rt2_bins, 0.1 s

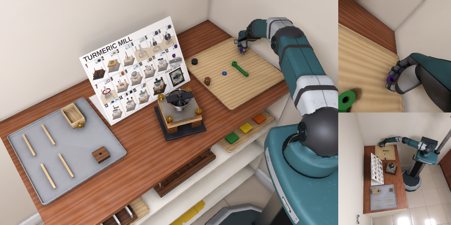R -56 -755 27, -8 1 -100, -7 -100 0, 17, tips 15 29 124, 25 61 126, 6 61 125. Base. Camera 485 351 1029, -10 -61 -78, -99 17 -1

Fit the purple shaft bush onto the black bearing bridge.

0 128 129 135 128 128 128 250 128 128 128 128 128 128 128 128 128 128 128 128
